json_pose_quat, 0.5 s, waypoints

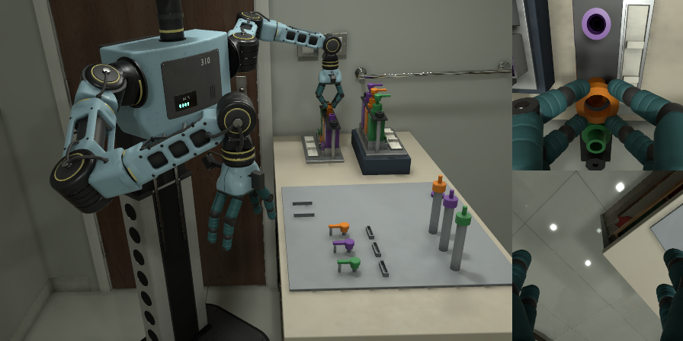R 471 -231 247, 0 0 -100, 0 100 0, 112, tips 19 -66 131, 19 66 131, -19 66 131, -19 -66 131. L 102 682 188, 0 0 -100, -77 -63 0, 14, tips 19 16 130, 19 -14 130, -19 -17 130, -19 15 130. Base. Camera 994 -789 720, -59 68 -43, 77 64 -4
{"right": {"position": [0.471, -0.231, 0.247], "rotation": [0.001, 0.000, -1.000, 0.001], "gripper": 0.112, "thumb": [0.019, -0.066, 0.131], "index": [0.019, 0.066, 0.131], "middle": [-0.019, 0.066, 0.131], "ring": [-0.019, -0.066, 0.131]}, "left": {"position": [0.102, 0.682, 0.188], "rotation": [0.002, -0.903, 0.429, -0.001], "gripper": 0.014, "thumb": [0.019, 0.016, 0.130], "index": [0.019, -0.014, 0.130], "middle": [-0.019, -0.017, 0.130], "ring": [-0.019, 0.015, 0.130]}, "base": [0.000, 0.000, 0.000]}

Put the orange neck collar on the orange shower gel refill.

{"right": {"rotation": [0.000, 0.000, -1.000, 0.002]}, "left": {"position": [0.103, 0.683, 0.182], "gripper": 0.000, "thumb": [0.018, 0.010, 0.128], "index": [0.021, -0.011, 0.129], "middle": [-0.017, -0.007, 0.126], "ring": [-0.017, 0.011, 0.128]}}
